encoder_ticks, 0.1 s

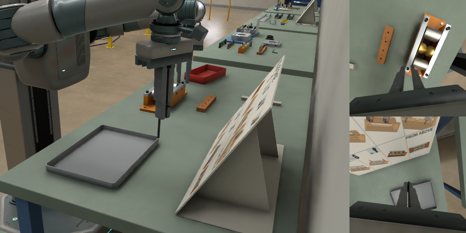R joints 111 44 -95 67 -80 105 -134, 693 -420 156, 0 0 -100, -39 -92 0, 4. L joints 101 31 -86 109 -78 96 -162, 547 112 69, 0 0 -100, -88 -48 0, 22. Torso joints 546. Base. Camera 986 -1111 467, -33 86 -39, 93 38 5
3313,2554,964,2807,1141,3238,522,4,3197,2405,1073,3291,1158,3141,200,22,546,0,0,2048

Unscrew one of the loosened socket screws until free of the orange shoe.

3313,2553,964,2806,1141,3238,522,0,3196,2404,1073,3291,1158,3141,195,0,546,0,0,2048
